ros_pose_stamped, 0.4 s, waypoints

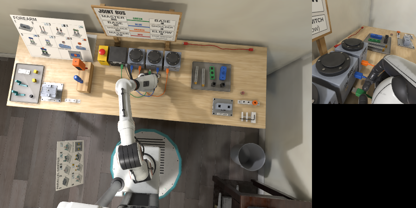R 654 -14 837, 48 2 -88, 0 -100 -2, 1, tips 25 51 154, 26 82 157, 9 64 89, -14 60 79, -31 59 72. Base. Camera 273 -74 2205, 14 1 -99, 5 -100 0
pose: {position: {x: 0.6543, y: -0.0144, z: 0.8372}, orientation: {x: -0.969, y: 0.003, z: -0.248, w: 0.011}}
gripper: {position: 0.0012}
thumb: {thumb_x: 0.0246, thumb_y: 0.0505, thumb_z: 0.1539}
index: {index_x: 0.0255, index_y: 0.0820, index_z: 0.1569}
middle: {middle_x: 0.0094, middle_y: 0.0640, middle_z: 0.0893}
ring: {ring_x: -0.0141, ring_y: 0.0604, ring_z: 0.0794}
little: {little_x: -0.0311, little_y: 0.0591, little_z: 0.0722}
base: {forward: 0.0000, left: 0.0000, turn_left: 0.000}

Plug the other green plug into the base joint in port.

pose: {position: {x: 0.6594, y: -0.0129, z: 0.8394}, orientation: {x: -0.973, y: 0.019, z: -0.231, w: 0.007}}
gripper: {position: 0.0000}
thumb: {thumb_x: 0.0275, thumb_y: 0.0725, thumb_z: 0.1428}
index: {index_x: 0.0308, index_y: 0.0602, index_z: 0.1434}
ring: {ring_x: -0.0143, ring_y: 0.0608, ring_z: 0.0788}
little: {little_x: -0.0304, little_y: 0.0591, little_z: 0.0724}
base: {forward: 0.0000, left: -0.0001, turn_left: 0.000}
